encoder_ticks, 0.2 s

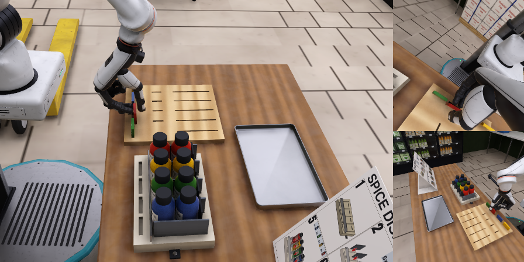R joints 11 8 125 -26 74 146, 438 -105 896, 35 3 -94, -93 -9 -35, 13, tips 21 30 177, 28 64 169, 7 65 168, -14 57 94, -30 55 85. Torso joints 505. Base. Camera 586 -1061 1644, 4 76 -65, 100 -1 6
2174,2145,3465,1752,2891,3706,13,21,30,177,28,64,169,7,65,168,-14,57,94,-30,55,85,505,0,0,2048

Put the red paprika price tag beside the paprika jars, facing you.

2178,2158,3454,1752,2905,3712,13,21,30,177,28,63,169,7,66,167,-14,57,93,-30,55,85,505,0,0,2048
